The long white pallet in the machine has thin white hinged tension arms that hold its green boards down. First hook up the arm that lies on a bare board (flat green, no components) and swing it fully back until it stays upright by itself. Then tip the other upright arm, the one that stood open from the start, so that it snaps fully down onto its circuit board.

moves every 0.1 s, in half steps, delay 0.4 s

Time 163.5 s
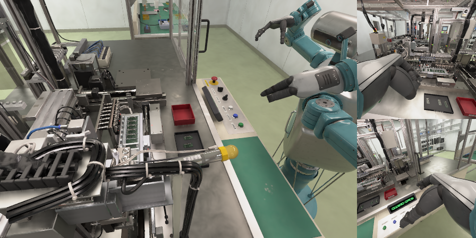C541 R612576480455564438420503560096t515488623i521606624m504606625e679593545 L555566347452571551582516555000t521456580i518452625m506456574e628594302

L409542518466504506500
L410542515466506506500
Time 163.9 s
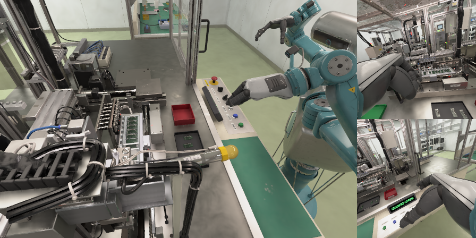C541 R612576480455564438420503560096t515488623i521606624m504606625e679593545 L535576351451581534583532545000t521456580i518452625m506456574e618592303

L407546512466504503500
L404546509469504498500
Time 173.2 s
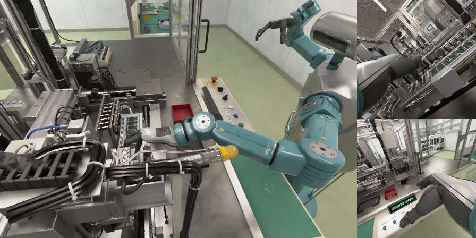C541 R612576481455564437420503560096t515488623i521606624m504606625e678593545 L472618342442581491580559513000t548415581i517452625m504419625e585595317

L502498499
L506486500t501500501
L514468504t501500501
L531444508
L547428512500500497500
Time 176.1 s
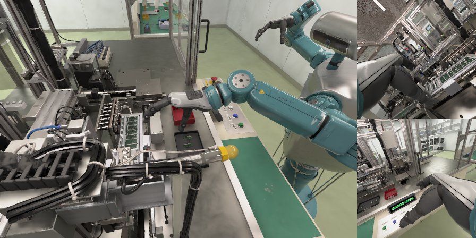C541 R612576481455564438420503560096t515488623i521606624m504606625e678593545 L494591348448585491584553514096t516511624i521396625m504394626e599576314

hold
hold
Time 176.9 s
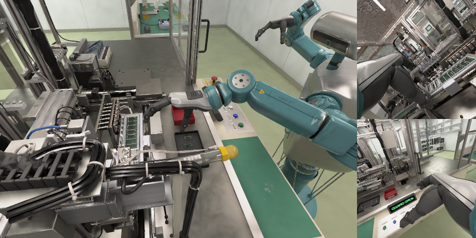C541 R612576481455564438420503560096t515488623i521606624m504606625e678593545 L494591348448585491584553514096t515512623i521396625m504394626e599576314

done
